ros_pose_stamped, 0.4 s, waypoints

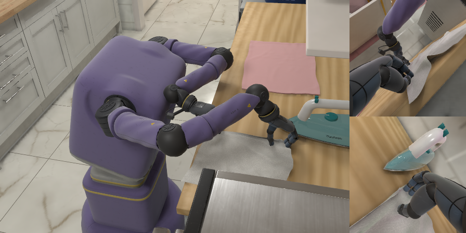R 695 -196 918, -3 -14 -99, 97 25 -6, 34, tips 17 15 105, 26 64 106, 7 64 106. L 476 -158 905, 57 -17 -81, -77 23 -59, 0, tips 18 -46 99, 26 -55 108, 7 -55 108. Camera 656 -1144 1730, -25 76 -61, 96 27 -6
right_pose: {position: {x: 0.6952, y: -0.1962, z: 0.9178}, orientation: {x: 0.610, y: 0.789, z: -0.064, w: 0.033}}
right_gripper: {position: 0.0342}
right_thumb: {thumb_x: 0.0169, thumb_y: 0.0146, thumb_z: 0.1052}
right_index: {index_x: 0.0263, index_y: 0.0644, index_z: 0.1064}
right_middle: {middle_x: 0.0072, middle_y: 0.0644, middle_z: 0.1064}
left_pose: {position: {x: 0.4759, y: -0.1583, z: 0.9052}, orientation: {x: -0.568, y: 0.761, z: -0.251, w: 0.186}}
left_gripper: {position: 0.0000}
left_thumb: {thumb_x: 0.0177, thumb_y: -0.0458, thumb_z: 0.0992}
left_index: {index_x: 0.0263, index_y: -0.0546, index_z: 0.1080}
left_middle: {middle_x: 0.0072, middle_y: -0.0546, middle_z: 0.1080}

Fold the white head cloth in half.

right_pose: {position: {x: 0.6964, y: -0.1978, z: 0.9031}, orientation: {x: 0.610, y: 0.788, z: -0.080, w: 0.028}}
right_gripper: {position: 0.0471}
right_thumb: {thumb_x: 0.0169, thumb_y: 0.0144, thumb_z: 0.1052}
right_index: {index_x: 0.0263, index_y: 0.0884, index_z: 0.1074}
right_middle: {middle_x: 0.0072, middle_y: 0.0663, middle_z: 0.1067}
left_pose: {position: {x: 0.4726, y: -0.1592, z: 0.8955}, orientation: {x: -0.565, y: 0.769, z: -0.239, w: 0.181}}
left_thumb: {thumb_x: 0.0177, thumb_y: -0.0344, thumb_z: 0.1036}
left_index: {index_x: 0.0263, index_y: -0.0451, index_z: 0.1046}
left_middle: {middle_x: 0.0072, middle_y: -0.0471, middle_z: 0.1056}
